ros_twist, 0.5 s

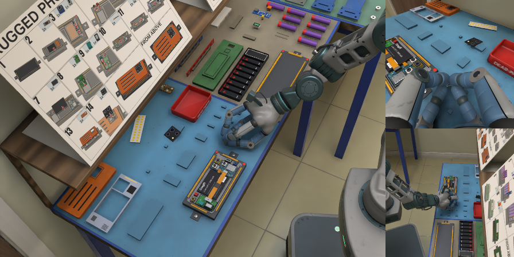R 485 -162 30, 80 28 -53, -12 -79 -60, 11, tips 0 -13 156, 12 0 155, 0 17 158, -19 0 158. Base. Camera 434 551 1061, 12 -58 -81, -99 -10 -8

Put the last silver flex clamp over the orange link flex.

twist: {linear: {x: -0.003, y: -0.001, z: 0.006}, angular: {x: 0.00, y: 0.00, z: 0.00}}
gripper: {position: 0.026}
thumb: {thumb_x: 0.000, thumb_y: -0.023, thumb_z: 0.002}
index: {index_x: 0.025, index_y: 0.000, index_z: 0.005}
middle: {middle_x: 0.000, middle_y: 0.027, middle_z: 0.004}
ring: {ring_x: -0.025, ring_y: 0.000, ring_z: 0.004}
cmd_vel: {linear: {x: 0.000, y: 0.000}, angular: {z: 0.000}}
